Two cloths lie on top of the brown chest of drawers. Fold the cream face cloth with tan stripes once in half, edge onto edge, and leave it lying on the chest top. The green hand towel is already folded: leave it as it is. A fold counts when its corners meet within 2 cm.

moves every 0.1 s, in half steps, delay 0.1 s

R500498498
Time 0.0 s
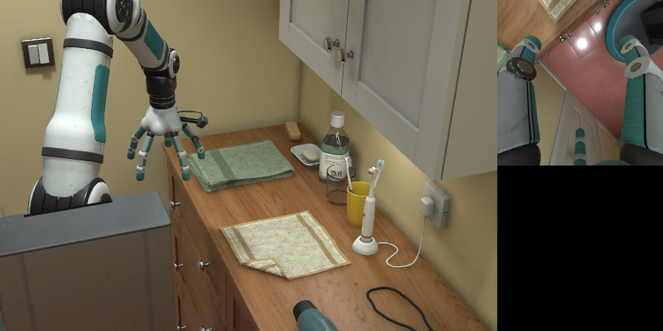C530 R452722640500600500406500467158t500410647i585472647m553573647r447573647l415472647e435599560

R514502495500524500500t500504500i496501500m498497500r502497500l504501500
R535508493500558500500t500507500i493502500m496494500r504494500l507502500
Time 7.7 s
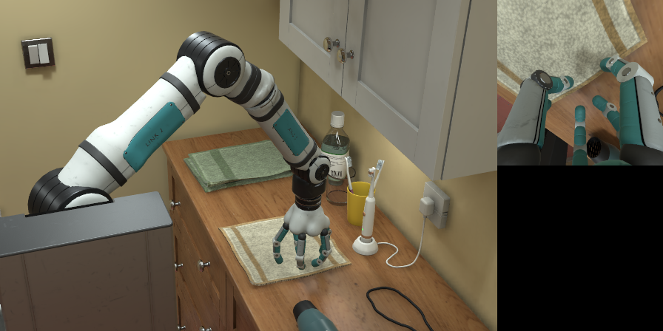C530 R536767604500600500533500406041t500471647i558481651m516523647r483523647l442481651e484627562

Ri516495497l484495497
Ri516495496l484495496
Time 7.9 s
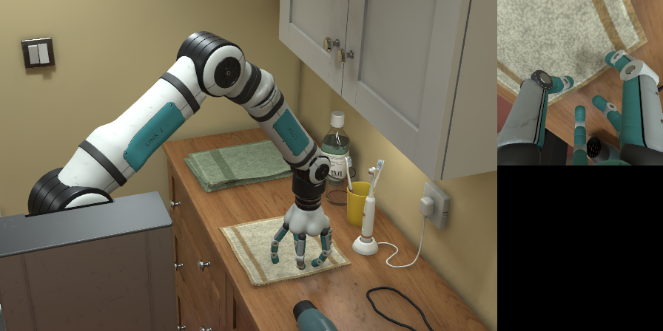C530 R536767604500600500533500406041t500471647i567478650m516523647r483523647l433478650e484627562

Ri516495495l485495495
R496502498i515495494l485495494
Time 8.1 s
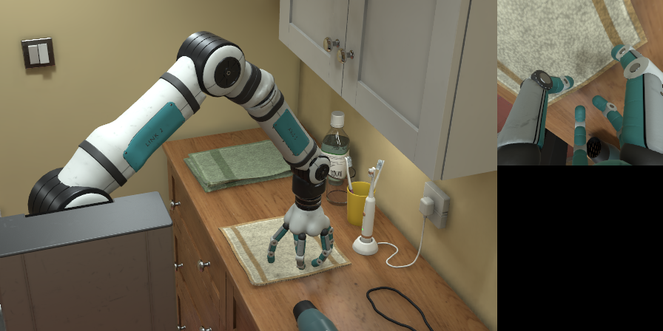C530 R536767604500600500533500406041t500471647i577475648m516523647r483523647l424475648e484627562

R496516496i515495493l485495493
R494532496500498500500i514495493l486495493
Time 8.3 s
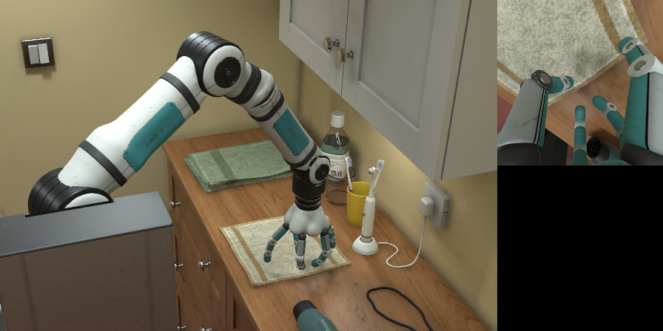C530 R536767604500600500533500406041t500471647i586472645m516523647r483523647l415472645e484627562

R496536496i511496494l489496494
R498530496i508497495l492497496
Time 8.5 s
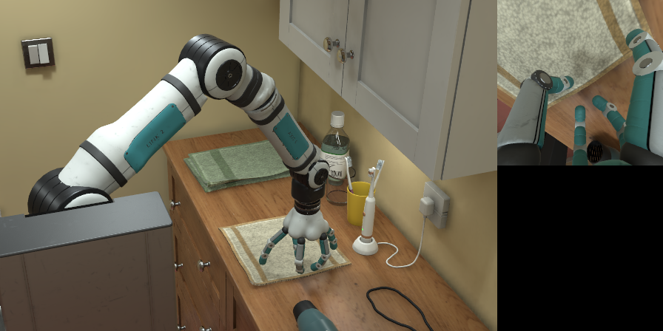C530 R535770603499600500534500406041t500471647i595469641m516523647r483523647l406470641e485629562

R498524496l494498497
R498516498i503499498
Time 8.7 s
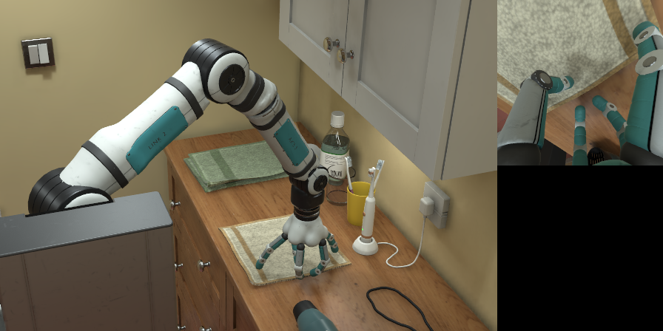C530 R535774603499600500534500406041t500471647i600467638m516523647r483523647l400467638e486632563

R498508500
hold
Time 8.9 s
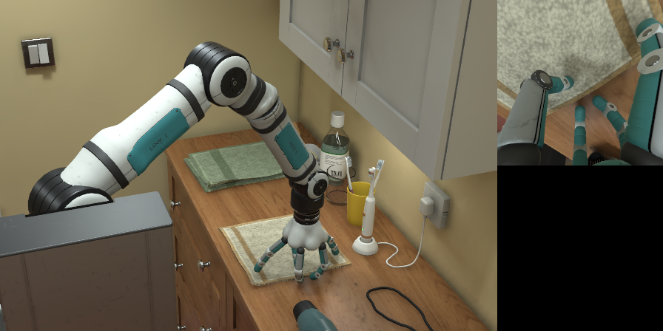C530 R535776603500600500534500406041t500471647i602467636m516523647r483523647l397466636e486633564

R498502498
hold
Rt500509501m496494501r504494501
Rt500512500m495493499r504494500
